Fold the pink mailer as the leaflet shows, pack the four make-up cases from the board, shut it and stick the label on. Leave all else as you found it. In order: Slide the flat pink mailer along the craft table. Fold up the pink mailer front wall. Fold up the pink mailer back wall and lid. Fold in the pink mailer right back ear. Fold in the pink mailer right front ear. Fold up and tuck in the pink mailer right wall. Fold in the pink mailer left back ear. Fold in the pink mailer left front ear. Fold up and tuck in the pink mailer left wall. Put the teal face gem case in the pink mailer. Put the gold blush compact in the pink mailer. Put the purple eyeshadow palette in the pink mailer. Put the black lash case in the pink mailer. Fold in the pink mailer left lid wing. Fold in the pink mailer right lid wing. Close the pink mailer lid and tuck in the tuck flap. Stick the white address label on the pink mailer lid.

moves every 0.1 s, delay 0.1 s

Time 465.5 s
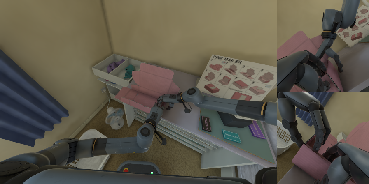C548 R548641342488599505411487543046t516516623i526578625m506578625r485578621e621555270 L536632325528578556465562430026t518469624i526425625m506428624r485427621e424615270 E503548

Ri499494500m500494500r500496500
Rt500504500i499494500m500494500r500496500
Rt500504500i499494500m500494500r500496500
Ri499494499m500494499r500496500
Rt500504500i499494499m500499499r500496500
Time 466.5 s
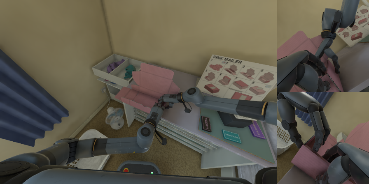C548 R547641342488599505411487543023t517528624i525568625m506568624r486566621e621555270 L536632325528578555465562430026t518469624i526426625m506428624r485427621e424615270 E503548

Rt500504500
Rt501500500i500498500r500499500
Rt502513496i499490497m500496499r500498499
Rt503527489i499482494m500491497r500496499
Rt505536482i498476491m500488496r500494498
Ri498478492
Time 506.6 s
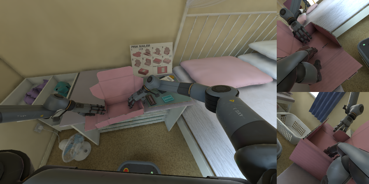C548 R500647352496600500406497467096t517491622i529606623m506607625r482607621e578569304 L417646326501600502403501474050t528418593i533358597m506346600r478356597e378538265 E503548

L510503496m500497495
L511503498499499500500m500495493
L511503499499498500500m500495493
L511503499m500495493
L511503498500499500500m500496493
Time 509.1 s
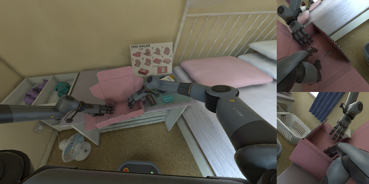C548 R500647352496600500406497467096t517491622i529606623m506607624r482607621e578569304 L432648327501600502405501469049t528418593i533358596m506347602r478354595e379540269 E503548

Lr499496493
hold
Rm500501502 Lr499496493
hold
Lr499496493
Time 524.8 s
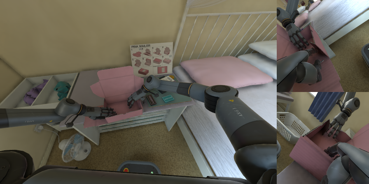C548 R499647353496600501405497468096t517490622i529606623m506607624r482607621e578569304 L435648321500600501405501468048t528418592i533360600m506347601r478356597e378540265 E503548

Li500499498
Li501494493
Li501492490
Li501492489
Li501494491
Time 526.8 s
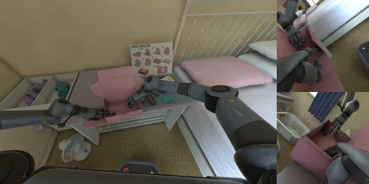C548 R499647353496600500405496468096t517491622i529606623m506607625r482607621e579569304 L425647319502600502403503476051t528418593i534355594m506347601r478356597e377539262 E503548

L468501488501499496500i500499498
L473500483501495495500i500501501
L480499475502492493500
L485498470503490491500i500499499
L487498469504489490500
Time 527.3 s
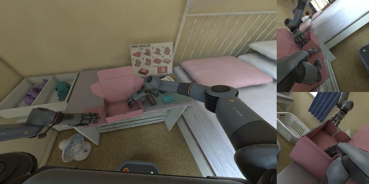C548 R499647353496600500405496468096t518490622i529606623m506607625r482607621e579569304 L412647308513599506406514469050t528418593i533357596m506347601r478356597e376535251 E503548

L491502469504489491500
L499509471504489492500i500501500
L506514473504489492500i500501501
L510518473505488492500i500502502
Rm500488502 L511519473505488492500
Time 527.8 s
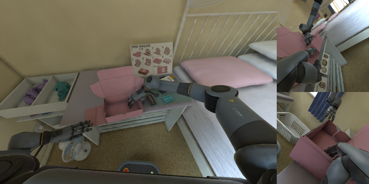C548 R499647353496600500405496468096t518490622i529606623m506607625r482607621e578569304 L411650292527594518418533452050t528418593i534356595m506347601r478356597e376532244 E503548

L510519472505488492500
L507522478505488494500
L504528489504490496500e496531513
L503533498503492496500e497538515
Re495501501 L503534501503493496500e499541514
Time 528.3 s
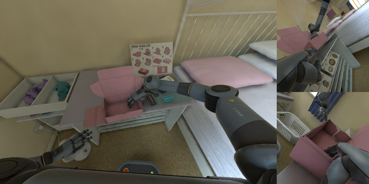C548 R499647353496600501405497468096t518490622i529606623m506607624r482607621e578569304 L415662281534588533435547441050t528418593i533357596m506347601r478356597e374542250 E503548

L502526503503494498500e501531511
L501513502
hold
hold
L500500501
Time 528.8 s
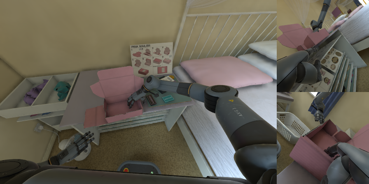C548 R499648353496600501405497468096t518490622i529606623m506607624r482607621e578569304 L416671282534586538440551438050t528418593i533357596m506347601r478356597e374555254 E503548

Rm500487503 L500501501
hold
Rt500502500
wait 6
Rm500487504 L499500508
L498500515
L498501517
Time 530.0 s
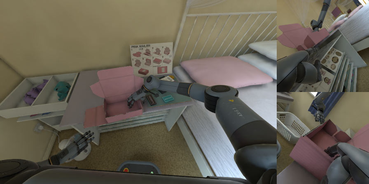C548 R499647353496600501405497468096t517491621i529606623m506608625r482607621e578569304 L415671284534586538440551438050t528418593i533357596m506347601r478356597e374555254 E503548

Rm500486503 L498501517
L498500517
L498500517
L499501517
L499501515
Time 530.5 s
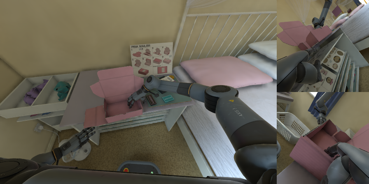C548 R499647353496600500405496468096t517491621i529606623m506607625r482607621e579569304 L414671292534586538440551438050t528418593i533357596m506347601r478356597e375555256 E503548

Rm500486502 L499501510
hold
hold
hold
hold
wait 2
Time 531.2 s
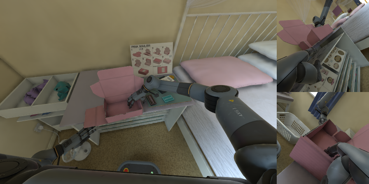C548 R499647353496600501405497468096t517491621i529606623m506607624r482607621e578569304 L414671295534586538440551438050t528418593i533357596m506347601r478356597e375556257 E503548

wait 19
Rm500486503
hold
hold
hold
hold
hold
Rt501501501
hold
hold
hold
hold
hold
hold
Rt500502500
hold
Rm500487503
hold
L500499501
L499494501499500499500
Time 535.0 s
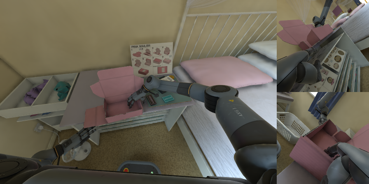C548 R499647353496600501405497468096t517491622i529606623m506607625r482607621e578569304 L414671295534586538440551438050t528418593i533357596m506347601r478356597e375556257 E503548

L498489502
L497488502
L496488501500501500500
L496488502500502500500m500501500
L496488503500503500500m500500499
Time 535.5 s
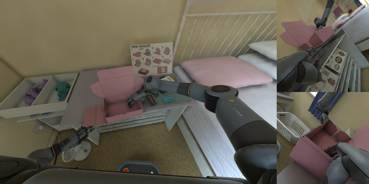C548 R499647353496600501405497468096t517491622i529606623m506607625r482607621e578569304 L413666295534586537440551438049t528418593i533357596m506347602r478356597e374551255 E503548

L496489506500504500500m500499497
L496489508500504500500m500497496
L496489509500505499500m500496496
Rt501502501 L496489509500506499500m500499500
L496490509500506500500m500501502
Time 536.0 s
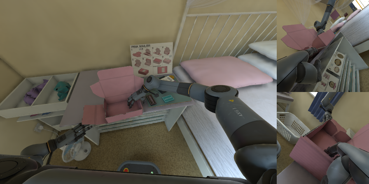C548 R499647353496600501405497468096t517491622i529606623m506607625r482607621e578569304 L411660298537586535436551443049t528418593i533357596m506347601r478356597e374545253 E503548

L496490510500505500500
L497491511500505499500
L498491512500506499500m500496496
L497491513499506499500m500494493
Rt500501500 L497491513499505499500i500500501m500492490
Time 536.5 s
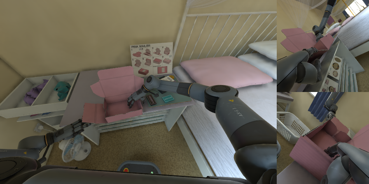C548 R499647353496600501405497468096t518491622i529606623m506607625r482607621e578569304 L409654302540586531429551451048t528418593i533357596m506350605r478356597e375543253 E503548

L498492513500505500500i500501502m500495493
L499493512500505500500i500501501m500495493
L499492513499505500500i500500499m500495493
L499492513499505500500i500498497m500495493
L499492512500505500500i501495494m500495493
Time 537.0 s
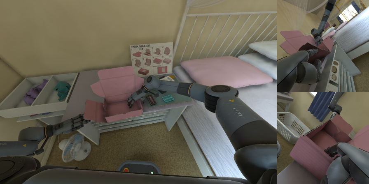C548 R499647353496600501405497469096t518491622i529606623m506607625r482607621e579569304 L408650308543587526424550458050t528418593i533359599m506344598r478356597e375542254 E503548

L501492511500505500500m500496493
L501491511499505501500i500497496
L501492510499504501500i500500499m500496494
Rm500487503 L501496507i500502502m500496493
Rt499501500 L501499503i500502502
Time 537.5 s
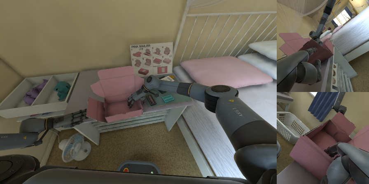C548 R499647353496600501405497469096t518491622i529606623m506607625r482607621e579569304 L408645313544587521420549465053t528418593i534355594m506341594r478356597e375541255 E503548

Lm500498497
Li500501501m500499498
Lm500501500
Lm500504506
Lm500512515
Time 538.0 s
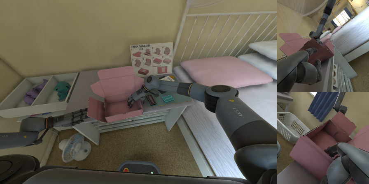C548 R499647353496600501405497469096t518491622i529606623m506607625r482607621e579569304 L408645313544587521420549465053t528418593i533357596m506340592r478356597e375541255 E503548

Lm500512514
Lm500513513
hold
Lm500498498
Rm500488503 Lm500492492
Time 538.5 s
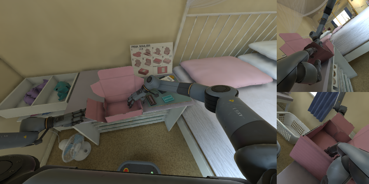C548 R499647353496600501405497469096t517491622i529606623m506607625r482607621e579569304 L408645313544587521420549465044t528418593i533358596m506357611r478356597e375541255 E503548

Li500500501m500491492
Lt500500499i500501502m500494494
Li500500501m500493492
hold
Li500499498m500495493
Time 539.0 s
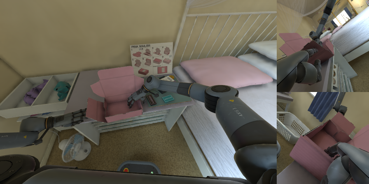C548 R499647353496600501405497469096t517491622i529606623m506607625r482607621e579569304 L408645313544587521420549465048t528418592i533358598m506348603r478356597e375541255 E503548

Li500498497m500495493
Lt500500501i500497496m500495493
Li501496495
Lm500496493
hold
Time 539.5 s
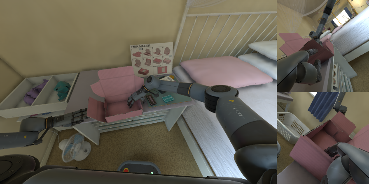C548 R499647353496600501405497469096t517491622i529606623m506607625r482607621e579569304 L408645313544587521420549465052t528418592i533357597m506342595r478356597e375541255 E503548

Li500500499
Li500501501m500497495
Li500500499m500496494
hold
Lm500498497
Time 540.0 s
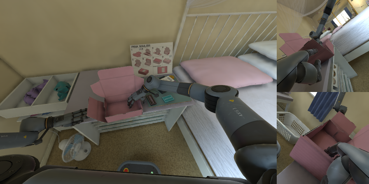C548 R499647353496600501405497469096t517491622i529606623m506607625r482607621e579569304 L408645313544587521420549465052t528418593i533358597m506340593r478356597e375541255 E503548

Rm500487502 Li500497496m500503504
Lm500507510
Lm500511514
Lm500513514
Rm500488503 Lm500513512
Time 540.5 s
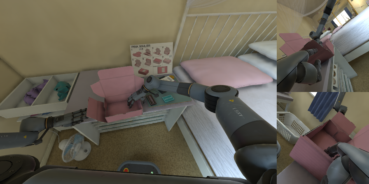C548 R499648353496600501405497469096t517491622i529606623m506607624r482607621e579569304 L408645313544587521420549465050t528418593i533356596m506346600r478356597e375541255 E503548

Lm500507506
Li501496494m500495496
Lm500491492
Lm500492492
Lt500500499i501496493m500496495
